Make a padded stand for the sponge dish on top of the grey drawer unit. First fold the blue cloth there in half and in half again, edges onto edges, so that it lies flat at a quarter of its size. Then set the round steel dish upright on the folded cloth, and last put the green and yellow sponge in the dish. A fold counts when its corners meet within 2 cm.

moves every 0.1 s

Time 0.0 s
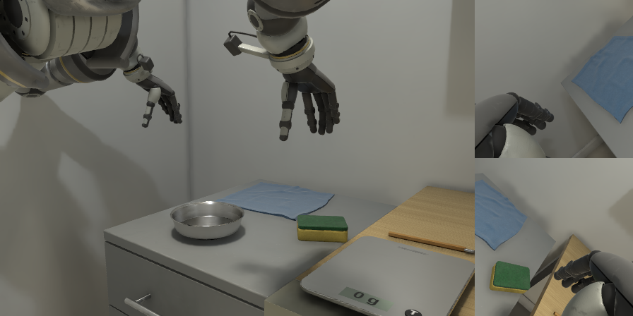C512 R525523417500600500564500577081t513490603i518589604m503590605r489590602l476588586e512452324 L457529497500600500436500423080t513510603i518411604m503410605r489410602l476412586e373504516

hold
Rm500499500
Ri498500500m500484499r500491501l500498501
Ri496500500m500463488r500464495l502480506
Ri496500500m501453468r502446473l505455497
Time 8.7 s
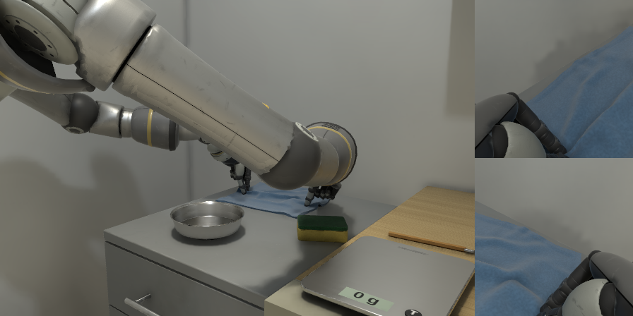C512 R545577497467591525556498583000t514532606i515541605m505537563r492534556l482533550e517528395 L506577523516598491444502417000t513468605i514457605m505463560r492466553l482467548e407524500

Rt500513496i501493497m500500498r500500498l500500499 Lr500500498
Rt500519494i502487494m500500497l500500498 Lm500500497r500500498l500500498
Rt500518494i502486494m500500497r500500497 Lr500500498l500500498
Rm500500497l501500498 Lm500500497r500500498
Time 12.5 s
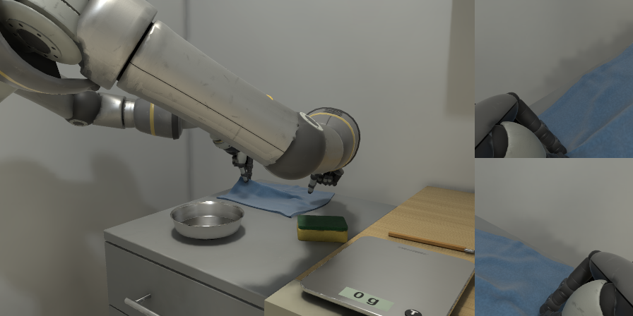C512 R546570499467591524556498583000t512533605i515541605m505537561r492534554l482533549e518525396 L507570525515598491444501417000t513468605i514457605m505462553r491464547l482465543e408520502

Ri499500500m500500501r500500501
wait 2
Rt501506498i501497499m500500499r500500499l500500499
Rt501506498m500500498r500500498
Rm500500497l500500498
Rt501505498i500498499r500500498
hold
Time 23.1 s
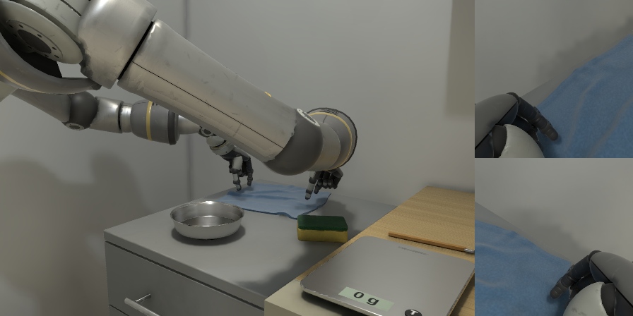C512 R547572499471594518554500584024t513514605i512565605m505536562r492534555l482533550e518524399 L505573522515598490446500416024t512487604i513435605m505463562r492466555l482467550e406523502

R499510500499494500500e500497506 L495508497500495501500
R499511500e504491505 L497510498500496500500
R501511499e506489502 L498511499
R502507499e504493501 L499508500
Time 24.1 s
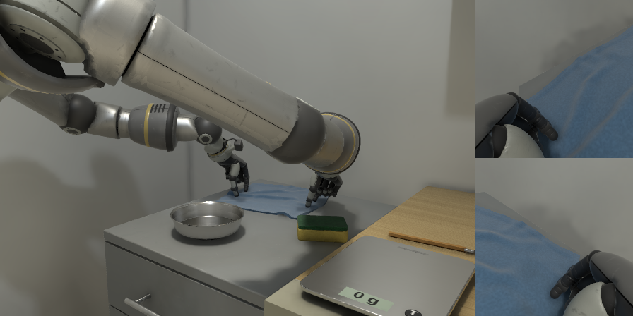C512 R546578499470594516548501588024t513514604i512565605m505536562r492534555l482533550e519521401 L503578521515598491452499412024t512487604i513435605m505463562r492466555l482467550e406525500

Rt500504500
Rt500504500i500495500 Li500504500
Rt500504500i500495500 Lt500496500i500504500
Ri500495500 Lt500496500i500504500
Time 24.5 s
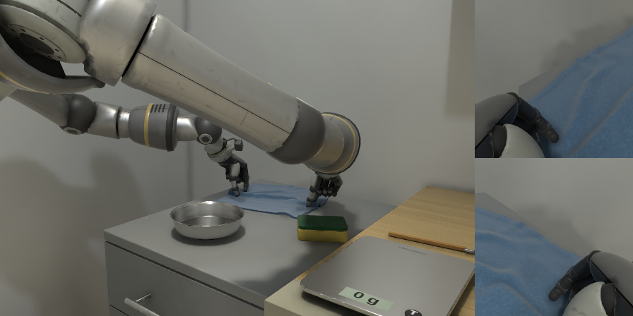C512 R546578499470594516548500588018t513519604i513562605m505536562r492534555l482533550e519521401 L503578521515598491452499412019t513483604i513438605m505463562r492466555l482467550e406525500

Rt500504500i500495500 Li500504500
Rt500504500i500494500 Lt500496500i500504500
Rt500504500i500494500 Lt500496500i500504500
Rt499504500i500494500 Lt500496500i500504500
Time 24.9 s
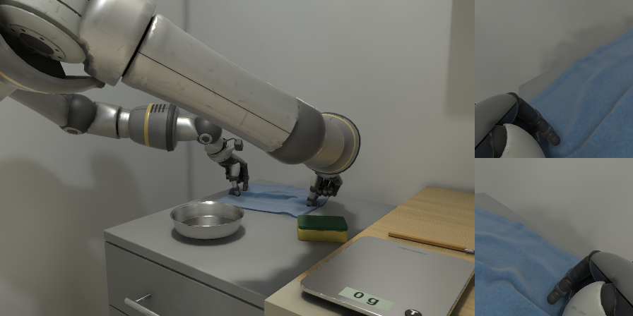C512 R546578499470594516548500588011t513523604i513557606m505536562r492534555l482533550e519521401 L503578521515598491452499412014t513480605i513442605m505463562r492466555l482467550e406525500

Rt499504500i500493500 Lt499495500i500504500
Rt500504500i501493500 Lt499495500i500504500
Rt500504500i501493499 Lt499495500i500504500
Rt500504500i501492499 Lt499495500i500504500
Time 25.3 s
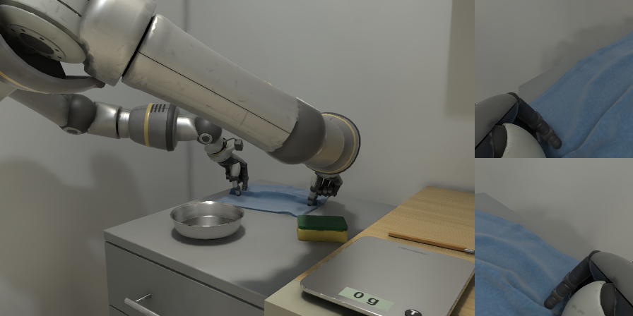C512 R546578499470594516548500588003t513528604i514550606m505536562r492534555l482533550e519521401 L503578521515598491452499412009t513477605i513446605m505463562r492466555l482467550e406525500

Rt500504500 Lt499494500i500504500
Rt499505500i500495500 Lt499494499i500504500
Rt499505500i500496500 Lt499494499i500505500
Rt500506500i501495499 Lt500494499i501505500
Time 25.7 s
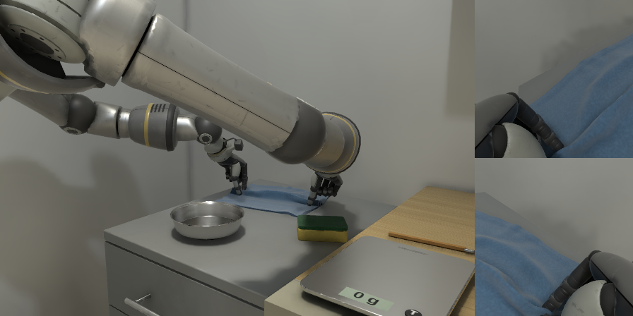C512 R546577499470594516548501588000t513530605i514544606m505536562r492534555l482533550e519521401 L503578521515598491452499412001t513471604i513451605m505463562r492466555l482467550e406525500

Rt499508499i501494498 Lt500496500i501505500
Rt500509499 Lt500496500i501505500
Rt499509498i500497499 Lt500496500i501506499
Rt500511497i501494498 Lt500495500i501507499
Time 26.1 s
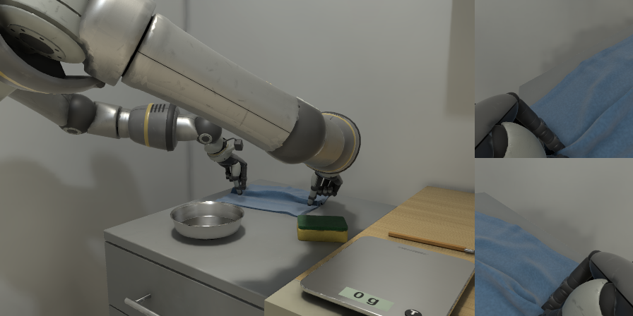C512 R546577499470594515548501588000t513531606i514543605m505536562r492534555l482533550e519521401 L503577521515598491452499412000t513469605i514454606m505463562r492466555l482467550e406525500

Rt500515495i502489496m500500498r500500498l500500498 Lt500494500i501508498
Rt501517493i503485494m500500497 Lt500496499i500505499
Rr500500497l501500498 Lt500491497i501510497m500500499r500500499l500500499
Rm500500497l501501498 Lt501486494i503515494m500500497r500500497l500500498
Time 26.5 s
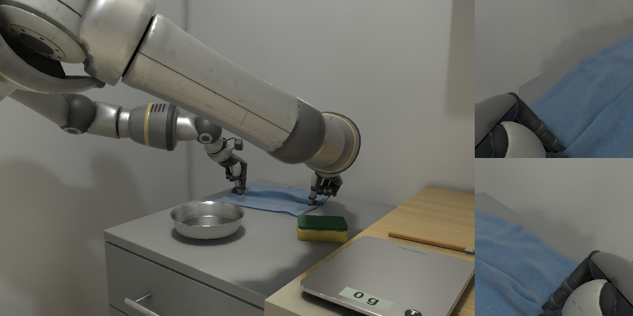C512 R546577499470594516548501588000t513532606i514543605m505537560r492534553l482533548e519521401 L503577521515598491452499412000t513468606i514456606m505463562r492466555l482467550e406525500

Rm500500497r500500498 Lt501484494i503516494
Rr500500498l500500498 Lm500500497l501500498
Rm500500497r500500498l500500498 Lm500500497r500500498l501499498
Rr500500498 Lr500500498
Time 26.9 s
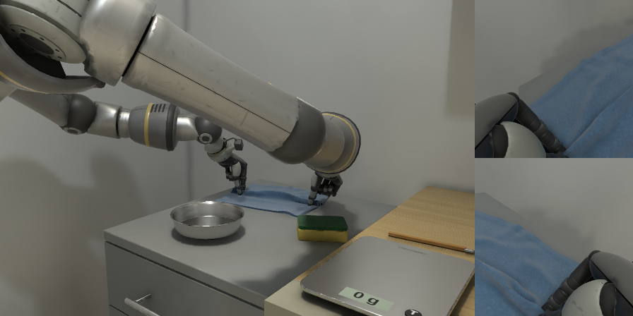C512 R546577499470594516548501588000t513531606i514543605m505537556r492534550l482534545e519521401 L503577521515598491452499412000t513468605i514457605m505463557r492466552l483467547e406525500

Rm500500498r500500498l500500498 Lm500500497r500500498l500500498
R500502500m500500498r500501498 L499503500r500500498l500500498
R499494500m500501498 L499495500m500500498r500500498
R499484500l500501499 L500486500m500500498r500500498l500500498
R500479500t501516495i502488496r499501499 L501480500r500499498l500499498
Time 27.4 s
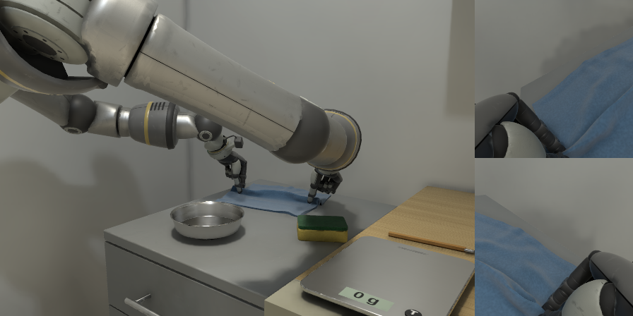C512 R546574499470594515548501588000t513531606i514543605m505537553r492535548l482534544e521520400 L503575521515598491452499412000t513468605i514457605m505463554r492466549l482466545e405524501

R500482500t500512496i501492497 L500482499m500499498
R500491500t500511497i501493498m500500501r499501500l500500501 L499491500
Rt500513497i501493498m500500502r500500501 L500498501r500499499l500499499
Rr500500502
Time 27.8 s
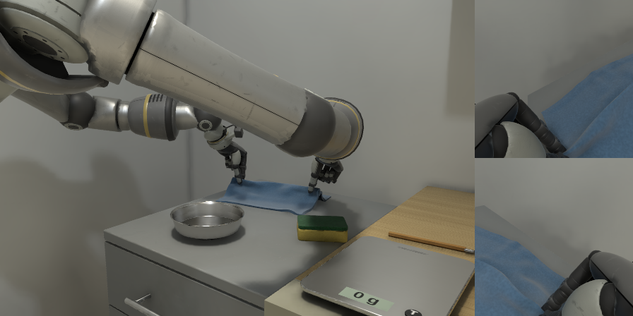C512 R546569499470594515548501588000t513531606i514543605m505538554r491536548l482535544e522518399 L503570521515598491452499412000t513468605i514457605m505462553r492465548l482465543e405522502

Rm500500502l501499501
Lr499499500
hold
R499502500
R499503500
